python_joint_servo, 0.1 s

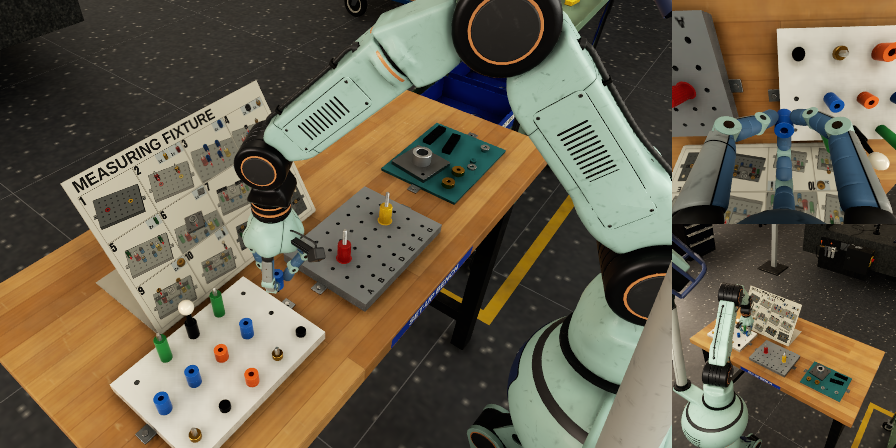R joints -24 28 101 -5 44 -32, 449 208 939, 1 0 -100, 51 86 0, 18, tips 0 -16 146, 14 8 146, -15 9 146. Torso joints 281. Base. Camera 4 610 1619, 45 -57 -69, -78 -63 1
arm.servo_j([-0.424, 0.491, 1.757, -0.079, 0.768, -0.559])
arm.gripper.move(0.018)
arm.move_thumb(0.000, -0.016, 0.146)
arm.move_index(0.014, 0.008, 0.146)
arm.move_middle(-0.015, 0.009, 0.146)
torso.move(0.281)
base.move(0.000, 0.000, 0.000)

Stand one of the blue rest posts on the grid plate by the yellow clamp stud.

arm.servo_j([-0.332, 0.440, 1.797, -0.066, 0.781, -0.737])
arm.gripper.move(0.003)
arm.move_thumb(0.000, -0.011, 0.144)
arm.move_index(0.007, 0.004, 0.143)
arm.move_middle(-0.009, 0.006, 0.143)
